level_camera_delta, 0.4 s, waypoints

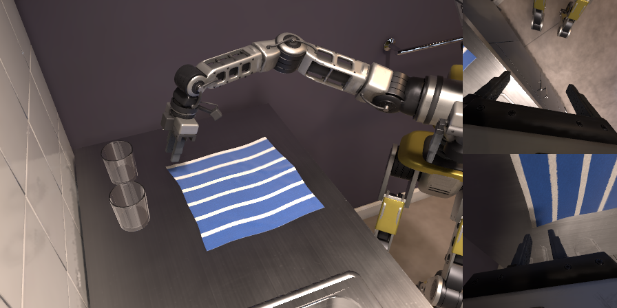R -172 669 774, -31 94 -15, 42 0 -91, 32. L 445 536 570, 0 100 0, 91 0 -41, 110. Camera 1637, -2 66 75, 100 3 0

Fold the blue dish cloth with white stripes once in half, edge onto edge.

R494544504500500500500 L500500500
